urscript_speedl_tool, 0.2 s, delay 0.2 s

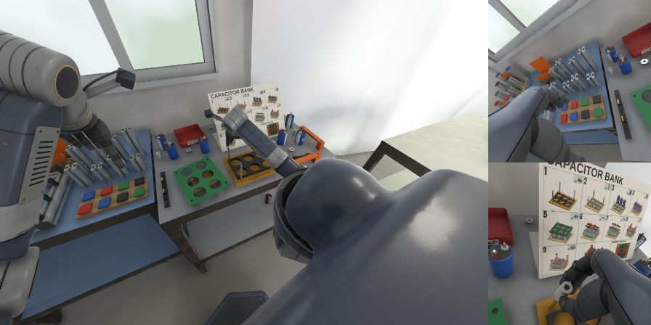R -70 467 608, -28 96 10, 27 -2 96, 9, tips 14 33 124, 25 59 125, 6 55 124, -10 43 56, -22 42 51. L -330 267 304, 0 100 0, 74 0 -67, 96, tips 15 12 123, 21 -106 124, 4 -106 125, -13 -107 122, -28 -104 102. Base. Head -48 45. Camera 594, 0 71 71, 100 0 0

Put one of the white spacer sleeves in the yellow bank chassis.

speedl(in_tool([-0.037, -0.009, 0.123, 0.00, 0.00, 0.00]), a=5) # right
rq_move(255) # right
set_thumb([-0.001, -0.007, 0.003]) # right
set_index([0.000, 0.000, 0.000]) # right
set_middle([0.000, 0.000, 0.000]) # right
set_ring([0.000, 0.000, 0.000]) # right
set_little([0.000, 0.000, 0.000]) # right
speedl(in_tool([0.000, 0.002, -0.001, 0.00, 0.00, 0.00]), a=5) # left
rq_move(0) # left
set_thumb([0.000, 0.000, 0.000]) # left
set_index([0.000, 0.000, 0.000]) # left
set_middle([0.000, 0.000, 0.000]) # left
set_ring([0.000, 0.000, 0.000]) # left
set_little([0.000, 0.000, 0.000]) # left
set_base([0.000, 0.000, 0.00])
set_head([0.00, 0.00])
